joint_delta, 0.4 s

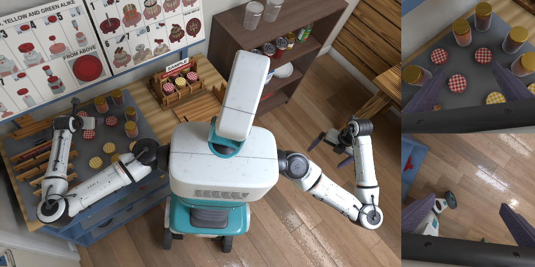R joints -59 57 83 132 -90 115 -140, 191 -484 1009, 0 0 -100, -50 -86 0, 128. L joints 95 132 -97 124 89 -54 -7, 304 549 985, 58 2 -81, 3 -100 0, 90. Torso joints 397. Base. Camera -311 116 2054, 48 -5 -88, 4 -100 8

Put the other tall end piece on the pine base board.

R498496493502494493497500 L535556466410480552479500 T503
